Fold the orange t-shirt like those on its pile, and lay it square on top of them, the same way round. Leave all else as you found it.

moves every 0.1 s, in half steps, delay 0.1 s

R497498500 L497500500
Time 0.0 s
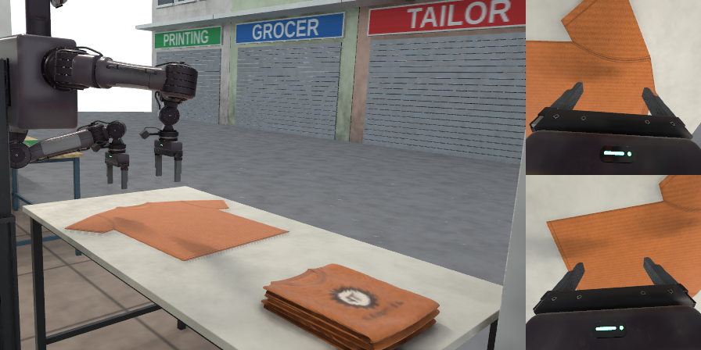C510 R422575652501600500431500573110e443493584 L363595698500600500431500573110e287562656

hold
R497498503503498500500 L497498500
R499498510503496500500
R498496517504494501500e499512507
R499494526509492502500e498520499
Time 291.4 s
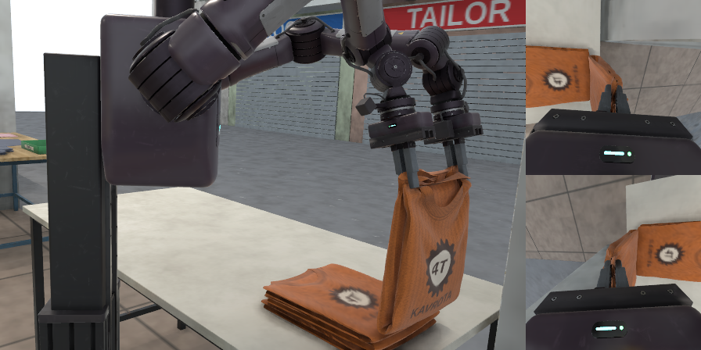C510 R573538466521595479434530569007e528444418 L610538500520595478565470431007e525465545

R486512509 L485514511
R483516514 L481518515
R480518517 L480516517
R479518518 L479516518
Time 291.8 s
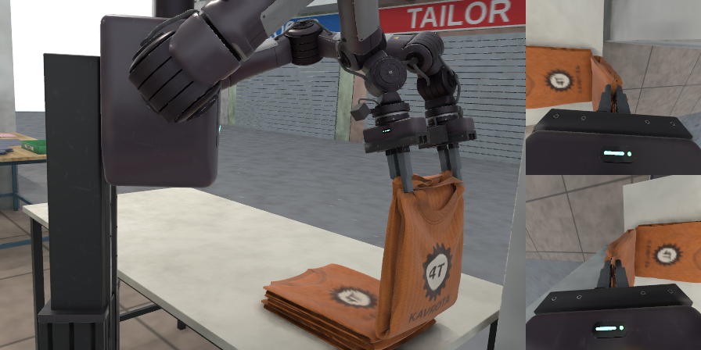C510 R570541468521595479434530569007e529444420 L607542503520595478566470431007e524466549

R476516519 L477514520
R474512520 L475512523
R472508523502500501500 L472510523502500501500
R471508525503500503500 L471510525503500503500
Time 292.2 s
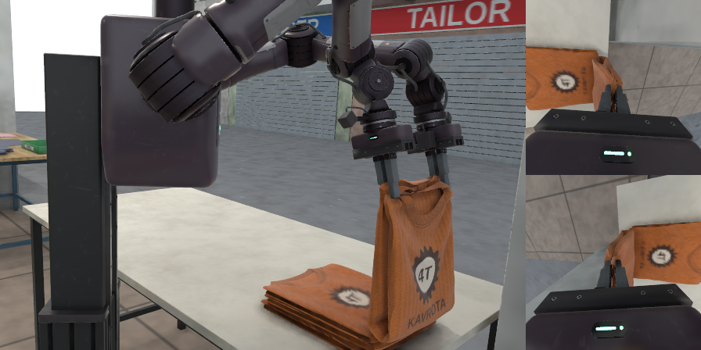C510 R566544472521595479434530569007e530446423 L603545507520595478565470431007e522468556

R471512528 L469510526
R469514529502500501500 L471514528502500501500
R469516529503500503500 L469516529503500503500
R468518528503500503500e503510521 L468520528505500504500
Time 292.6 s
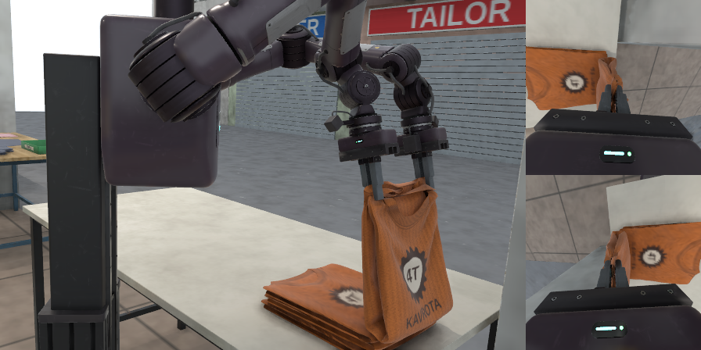C510 R560548480519596480434527570007e531448427 L596548514519596480566473430007e518468563

R468520525503500503500e503510521 L468520528
R468524525505500504500e506516521 L467524529503500503500
R468526528505500504500 L467526529505500504500e490504515
R469526529503500503500 L469526529505500504500e491504513
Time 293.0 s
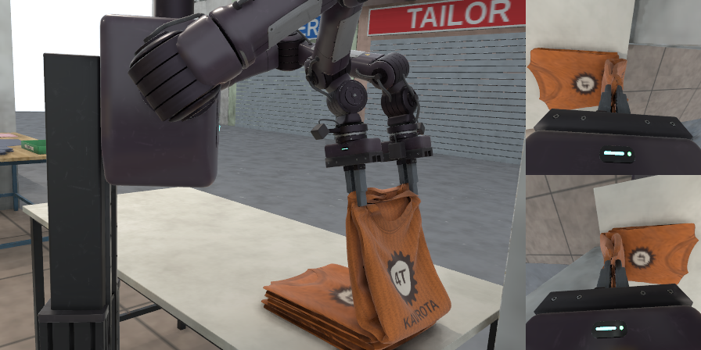C510 R554552486517597483433524571007e532450432 L591553521517597482566476429007e515469569

R469528529503500503500 L471526528503500503500e491508516
R468530528505500504500 L469530526503500503500
R469530526 L469530526505500504500
R473528525504500501500 L471528525
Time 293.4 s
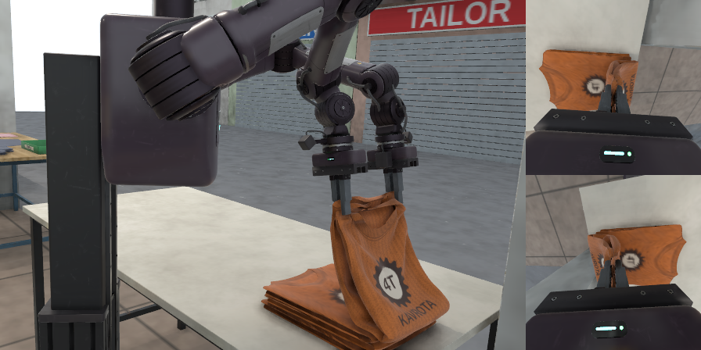C510 R548559493514598485433520571007e533455437 L584560527514598485567479429007e512471574

R472530523505500504500 L471528525503500503500
R472532523 L473530525503498503500
R475532523503498503500e507534522 L473530522503500503500
R473530522504500501500e514542515 L474530520505500504500
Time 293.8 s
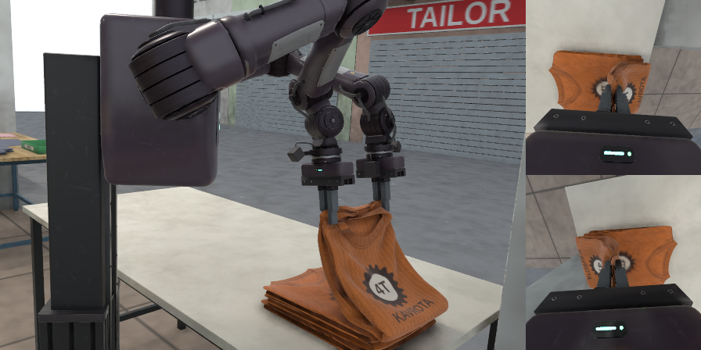C510 R541567499512598487432517571007e534460443 L578567534512598487568483429007e509473578

R473530519504500501500 L476530519
R474532517503500503500 L479530518503500503500
R477530517503500503500e506538518 L479530518
R478530516e508542512 L479528518503500503500
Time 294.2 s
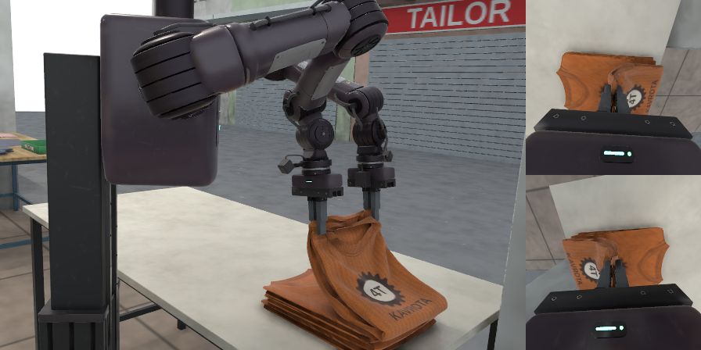C510 R536574504510599490432514572007e536468446 L574575539510599490568486428007e507476580

R481530513502500501500e505538512 L480526517
R483526514503500503500 L483526514502500501500
R483524514 L484526512502500501500
R484524512e499528513 L484524512
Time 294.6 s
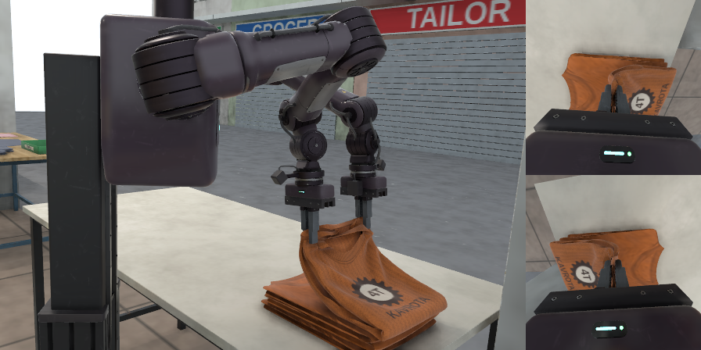C510 R533580508509599491432512572007e537476449 L570581543508599491568488428007e506479582

R485522511502500501500e505538507 L485520514502500501500e496522507
R486520509e505532504 L488518511e496520507
R488516505502500501500 L488516508502498501500e500514503
R493510502 L490508502
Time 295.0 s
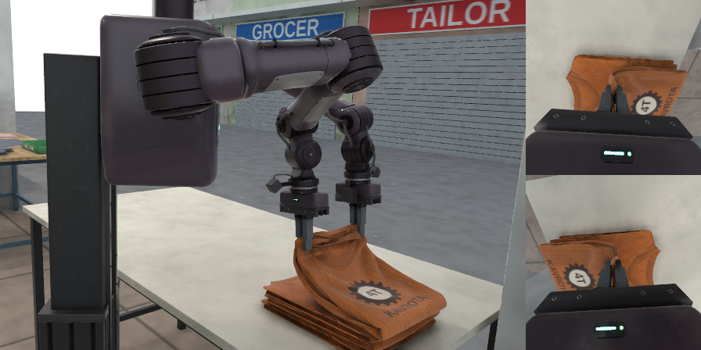C510 R530586511508599492432511572007e537482452 L567586546507599491568489428007e505482584

L496502499503500500500
hold
hold
hold
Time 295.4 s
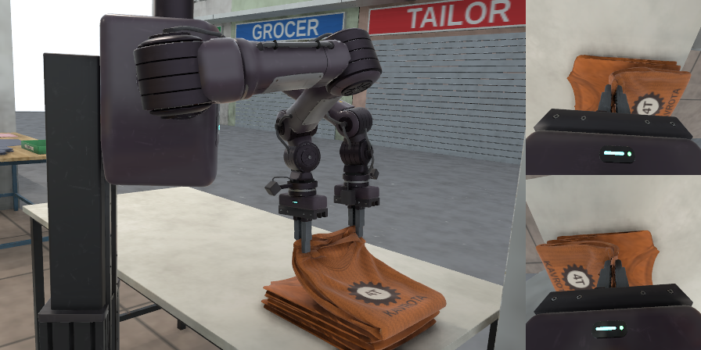C510 R530587511508599492432511572007e537483452 L567587546507599493568490428007e505483584

hold
L498496496
R498496496
L500496497500500500500
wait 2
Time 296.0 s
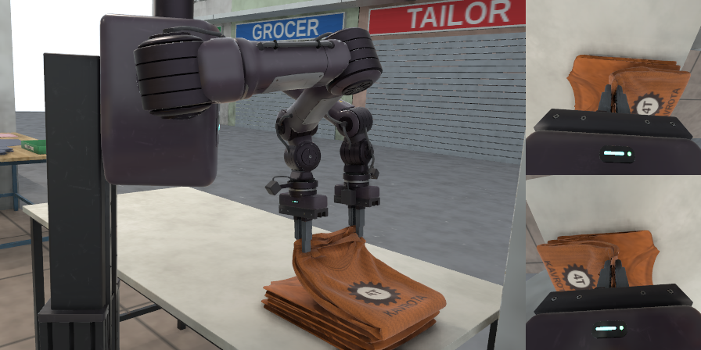C510 R530586511508599492432511572007e537483452 L567587546507599492568490428007e505483584

hold
L498498496
R500500494 L500498494 B499501500
R502500491 L502498494 B498502500
R504498493 L504498493 B498504500
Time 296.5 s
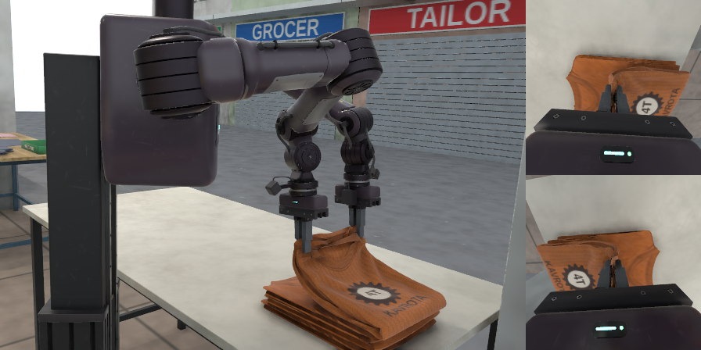C510 R530586511508599492432511572007e537483452 L567587546507599492568490428007e505483584

R505498491 L504496490 B497505500
R508498488 L506498490 B496506500
R507498485 L508498488 B496507500
R510498482 L510498482 B495508500
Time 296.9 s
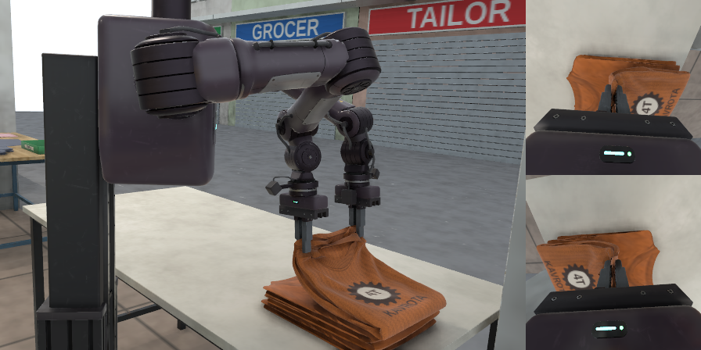C510 R530586511508599492432511572007e536483452 L567587546507599492568490428007e505483585

R513498482 L513498482 B494508500
R513498482 L513498482 B494509500
R514498481 L514496481 B493510500
R517498478 L516498479 B492511500
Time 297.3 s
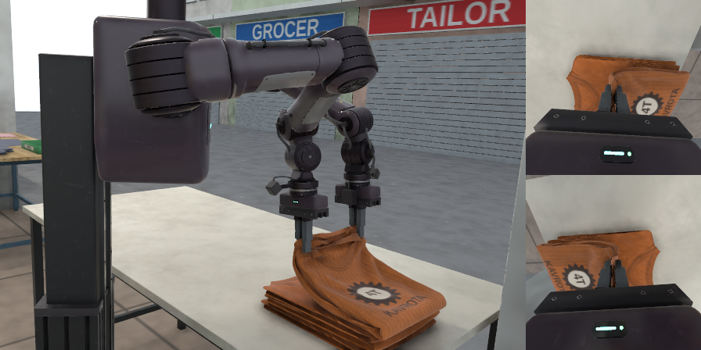C510 R530586511508599492432511572007e535482452 L567587546507599492568490428007e505483585

R517498478 L517498478 B492512500
R515498476 L518498476 B492513500
R518500476 L518498476 B492513500
R519498475 L518498476 B491513500
